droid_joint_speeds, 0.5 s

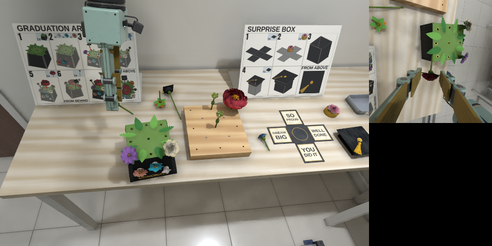R joints -5 46 101 -13 53 -117, 711 -1 203, -32 -21 -93, -68 -63 37, 53. Torso joints 244. Base. Camera 486 -419 671, 50 34 -80, 63 -77 6

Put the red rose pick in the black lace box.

[0.30, 0.12, -0.20, 0.54, 0.35, -0.47, 0.78, 0.000, 0.000, 0.000, 0.000]
